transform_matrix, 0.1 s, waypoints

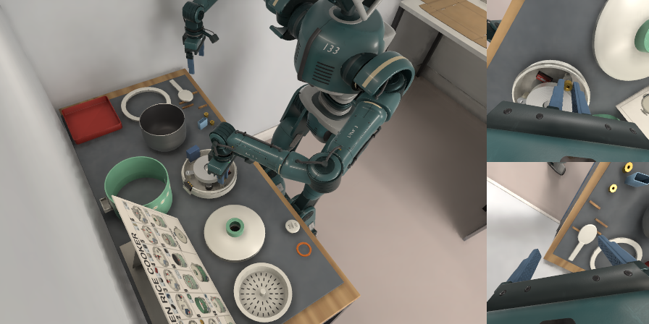R 321 -422 155, 0 0 -100, 71 71 0, 110. L 478 74 80, 0 0 -100, 85 52 0, 16. Base. Camera 806 659 1046, -35 -50 -79, -86 52 5
right matrix: -0.707 0.707 -0.001 0.321 0.707 0.707 0.002 -0.422 0.002 0.001 -1.000 0.155; gripper: 0.110
left matrix: -0.520 0.854 0.002 0.478 0.854 0.520 0.000 0.074 -0.001 0.002 -1.000 0.080; gripper: 0.016
base: 0.000 0.000 0.000

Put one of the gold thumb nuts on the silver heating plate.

right matrix: -0.700 0.714 -0.001 0.321 0.714 0.700 0.002 -0.421 0.002 0.001 -1.000 0.154
left matrix: -0.521 0.854 0.002 0.478 0.854 0.521 0.001 0.074 -0.001 0.002 -1.000 0.076; gripper: 0.000
base: 0.000 0.000 -0.001
